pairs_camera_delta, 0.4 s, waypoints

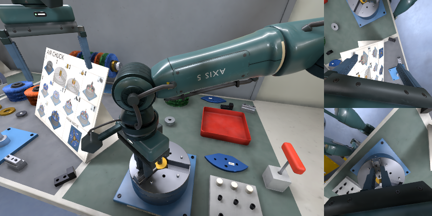R -40 139 345, 0 82 57, -70 -40 59, 16. L -233 -91 341, 0 82 57, -79 35 -51, 110. Base. Head 0 34. Camera 407, 0 -82 -57

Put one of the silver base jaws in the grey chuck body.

R: position x=+0 y=+7 z=+5 grip=-16 | L: position x=+0 y=+0 z=+0 | base forward=+0 left=+0 turn_left=+0.0
